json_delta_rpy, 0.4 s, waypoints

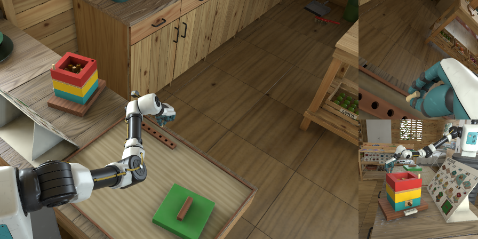R 459 -665 82, 0 0 -100, 47 -88 0, 2, tips 13 39 125, 25 56 127, 6 55 126, -10 40 63, -21 39 57. Base. Camera -578 -219 1288, 62 -32 -72, -36 -93 10

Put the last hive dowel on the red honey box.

{"arm": {"position": {"x": -0.3, "y": -2.5, "z": 92.0}, "rotation": {"roll": 0.3, "pitch": 0.0, "yaw": -0.2}, "grip": 0.00, "thumb": {"thumb_x": 3.4, "thumb_y": 10.5, "thumb_z": -3.0}, "index": {"index_x": -2.0, "index_y": -8.4, "index_z": -2.9}, "middle": {"middle_x": -0.2, "middle_y": -3.6, "middle_z": -1.7}, "ring": {"ring_x": 0.0, "ring_y": 0.0, "ring_z": -3.5}, "little": {"little_x": 0.8, "little_y": 0.6, "little_z": -2.7}}, "base": {"forward": 0.0, "left": -0.1, "turn_left": 0.0}}
